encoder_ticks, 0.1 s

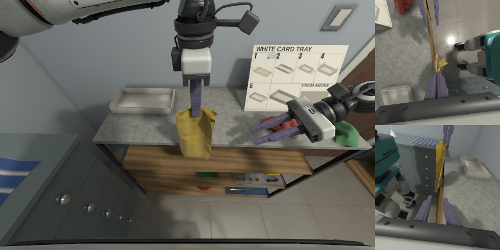R joints 109 78 -120 105 -36 62 -83, 406 -228 1009, 2 79 -61, 100 -3 -1, 36. L joints 111 10 -87 87 -69 94 -13, 415 -23 1112, 1 -5 -100, -100 2 -1, 2. Torso joints 388. Base. Head 0 49. Camera 148 0 1354, 66 0 -75, 0 -100 0
3291,2939,680,3243,1640,2748,1108,36,3314,2167,1055,3042,1263,3119,1905,2,388,0,0,2048,2048,2601

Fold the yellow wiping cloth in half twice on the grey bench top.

3291,2939,680,3243,1640,2748,1108,36,3314,2167,1055,3042,1263,3119,1905,0,388,0,0,2048,2050,2600
